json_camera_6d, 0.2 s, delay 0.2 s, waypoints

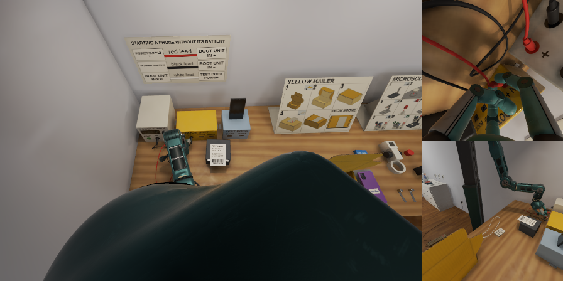R -151 17 925, -3 -19 98, -3 -98 -19, 20, tips 0 29 105, 11 6 150, -12 7 151. Base. Head -42 62. Camera 861, 0 -47 -88
{"arm": {"position": [-0.151, 0.017, 0.925], "rotation": [-0.999, 0.031, -0.019, -0.027, -0.982, -0.188], "gripper": 0.020, "thumb": [0.000, 0.029, 0.105], "index": [0.011, 0.006, 0.150], "middle": [-0.012, 0.007, 0.151]}, "base": [0.000, 0.000, 0.000], "head": [-0.732, 1.081]}

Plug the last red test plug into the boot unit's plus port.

{"arm": {"position": [-0.151, 0.009, 0.928], "rotation": [-0.999, 0.031, -0.020, -0.027, -0.981, -0.190], "gripper": 0.005, "thumb": [0.000, 0.029, 0.104], "index": [-0.002, -0.002, 0.142], "middle": [0.001, -0.001, 0.143]}, "base": [0.000, 0.000, 0.000], "head": [-0.729, 1.081]}
